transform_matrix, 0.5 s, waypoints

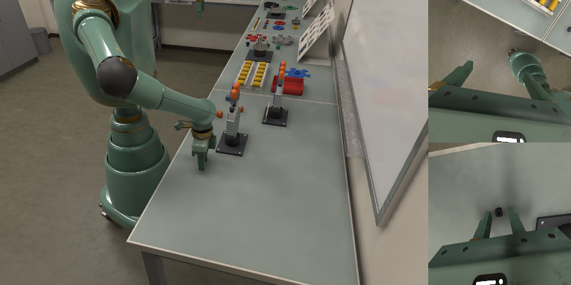R 387 -356 15, 0 1 -100, 9 100 1, 36. L 293 437 304, 0 0 -100, 0 -100 0, 110. Base. Camera 491 -1131 711, -7 79 -61, 100 8 0
right matrix: -0.996 0.089 0.000 0.387 0.089 0.996 0.006 -0.356 0.001 0.006 -1.000 0.015; gripper: 0.036
left matrix: 1.000 -0.001 -0.003 0.293 -0.001 -1.000 -0.001 0.437 -0.003 0.001 -1.000 0.304; gripper: 0.110
base: 0.000 0.000 0.000

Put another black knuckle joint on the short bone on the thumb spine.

right matrix: -0.995 0.097 -0.001 0.387 0.097 0.995 0.006 -0.356 0.001 0.006 -1.000 0.027; gripper: 0.000
left matrix: 1.000 -0.001 -0.003 0.292 -0.001 -1.000 -0.001 0.438 -0.003 0.001 -1.000 0.304
